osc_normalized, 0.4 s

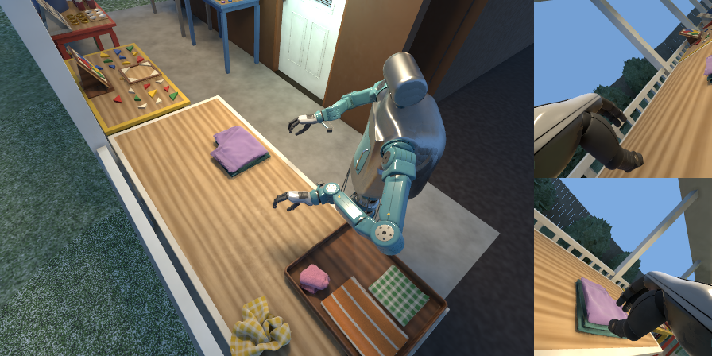R 477 -111 987, 51 14 -85, 82 23 53, 26, tips 15 26 124, 21 67 126, 4 67 125. L 459 365 972, 53 15 -84, -81 -22 -54, 60, tips 15 -9 124, 21 -84 125, 4 -84 125. Base. Camera 428 1039 1970, 10 -63 -77, -98 -20 4

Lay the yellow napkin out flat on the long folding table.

[0.000, 0.000, 0.000, 0.000, 0.000, 0.000, 0.47, 0.000, 0.000, 0.000, 0.000, 0.000, 0.000, 0.000, 0.000, 0.000, -0.064, 0.548, -0.069, 0.003, -0.043, 0.269, -0.26, 0.000, 0.000, 0.000, 0.000, 0.000, 0.000, 0.000, 0.000, 0.000, 0.002, -0.001, 0.000]
